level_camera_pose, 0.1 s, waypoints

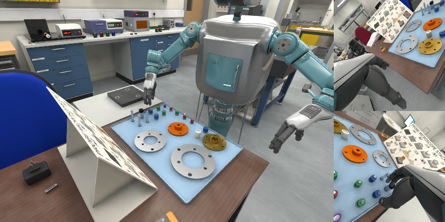R -73 424 778, 0 100 -1, -28 -1 -96, 46, tips 15 16 124, 24 77 125, 7 77 125. L 396 361 402, 0 100 0, 92 0 39, 96, tips 15 12 123, 21 -106 124, 4 -106 125. Base. Camera 514, 2 53 85, 100 -3 0
R482606445500600499472499404046t500500500i500500500m500500500 L599590351500600500592500539096t500500500i500500500m500500500 B500500500

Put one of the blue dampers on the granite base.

R481609444500600499481499402040t500504500i500498500m500497499 L599590351500600499592500539096
